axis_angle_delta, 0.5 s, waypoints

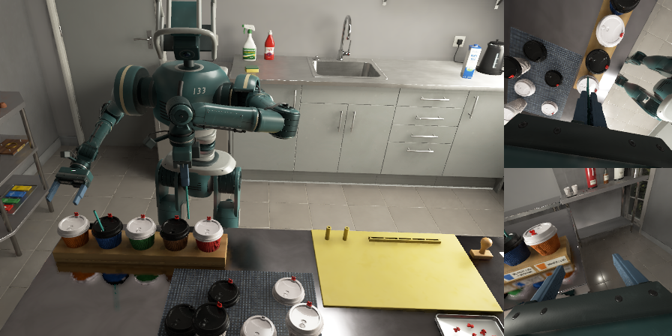R 362 -371 84, 93 0 -37, 0 -100 0, 89. L 473 115 296, -1 0 -100, -96 -28 1, 5. Base. Camera 1350 432 898, -85 -13 -52, -16 99 3

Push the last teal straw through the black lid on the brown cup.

right position: 0.0 0.0 0.0
left position: 1.7 -4.5 -2.9; rotation: -0.02 -0.03 -1.00 7.6; gripper: 0.0
base: 0.0 0.0 0.0
